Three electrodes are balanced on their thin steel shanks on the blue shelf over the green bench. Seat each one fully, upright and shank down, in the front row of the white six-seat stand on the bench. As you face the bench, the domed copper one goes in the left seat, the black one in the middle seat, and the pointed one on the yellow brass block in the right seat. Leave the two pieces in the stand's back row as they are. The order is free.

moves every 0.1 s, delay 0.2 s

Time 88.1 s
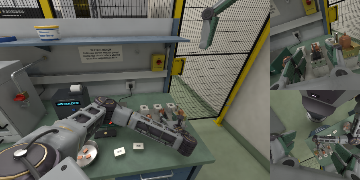C531 R543511298500600500421500561112e603495228 L550631384491524597600501509075e462589353

L502456482493505500508
L502462486494505500500
L502472489496504500500e497486504
L501485494
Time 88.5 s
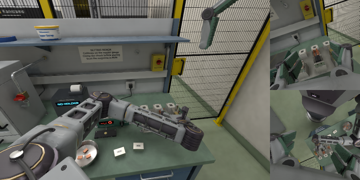C531 R543511298500600500421500561112e603495228 L551614376498533594600500502095e458583356

L500493497499500500500
L500499499
L500499499
hold
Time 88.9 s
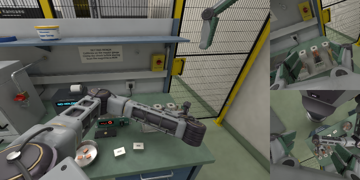C531 R543511298500600500421500561112e603495228 L551609375500536593600500500095e457579357

hold
hold
hold
hold
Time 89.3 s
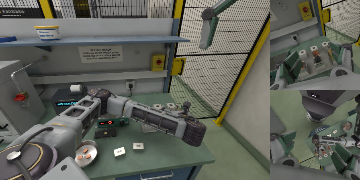C531 R543511298500600500421500561112e603495228 L551609375500536593600500500095e458579357

hold
hold
hold
hold
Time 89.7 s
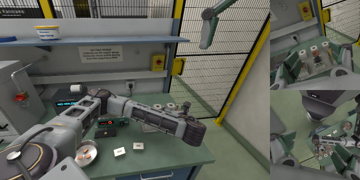C531 R543511298500600500421500561112e603495228 L551609375500536593600500500095e458579357

done
